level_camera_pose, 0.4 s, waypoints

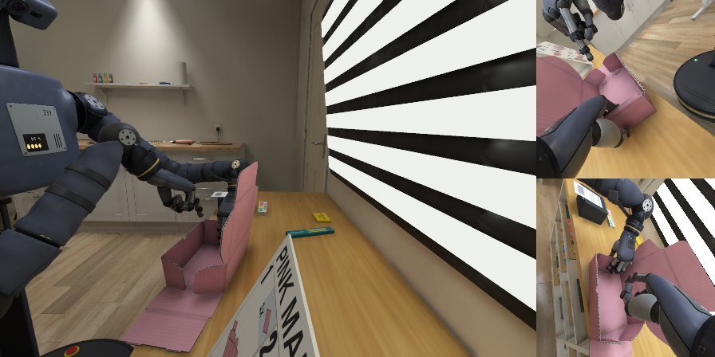R -210 234 564, 9 99 -10, 72 0 69, 0, tips 33 78 94, 29 110 121, 5 40 64, -10 37 59, -22 38 54. L -125 348 733, -1 100 0, 19 0 98, 18, tips 16 -50 121, 21 -85 129, 4 -82 124, -12 -87 121, -28 -89 109. Base. Camera 376, 0 22 98, 100 -2 0
R448558391509599490572500569000t500500500i500500500m500500500r500500500l500500500 L469587433499600500519500598018t500500500i500500500m500500500r500500500l500500500 B500500500

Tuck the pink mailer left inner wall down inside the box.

R445559395507599492579499562000t500501501 L469587433499600500519500598003t500497499i500495499m500505499r500499500
